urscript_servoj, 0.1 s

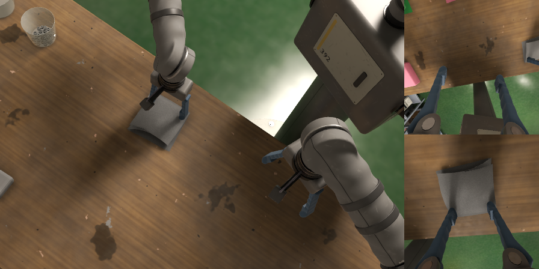R joints 100 47 -111 118 -117 89 16, 451 -198 31, 0 0 -100, 47 -88 1, 80. L joints 102 45 -73 124 -118 135 -146, 379 170 258, 0 0 -100, 3 -100 0, 124. Camera 775 247 1261, -27 -25 -93, -85 52 11
servoj([1.7418, 0.8122, -1.9441, 2.0522, -2.0390, 1.5478, 0.2726]) # right
rq_move(91) # right
servoj([1.7799, 0.7891, -1.2684, 2.1557, -2.0620, 2.3529, -2.5425]) # left
rq_move(0) # left

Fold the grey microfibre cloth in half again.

servoj([1.7276, 0.8103, -1.9495, 2.0484, -2.0488, 1.5329, 0.2837]) # right
